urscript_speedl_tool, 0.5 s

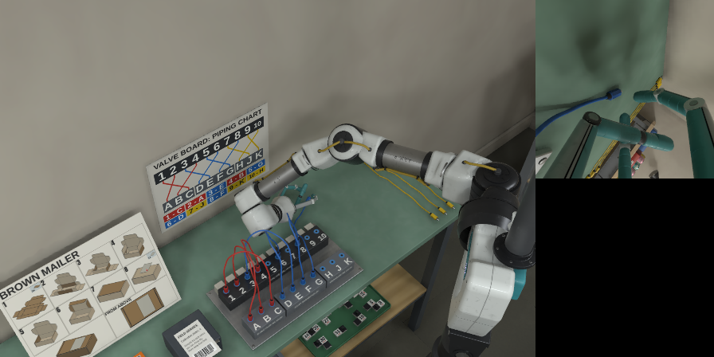R 100 1533 1307, 52 47 71, 28 -88 38, 50, tips 0 54 154, 17 10 200, -17 10 200. Base. Camera 1565, -1 74 67, 100 2 0

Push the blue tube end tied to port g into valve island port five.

speedl(in_tool([-0.003, -0.041, 0.010, 0.00, 0.01, -0.01]), a=5)
rq_move(183)
set_thumb([0.000, 0.000, 0.000])
set_index([0.000, 0.000, 0.000])
set_middle([0.000, 0.000, 0.000])
set_base([0.000, 0.000, 0.000])
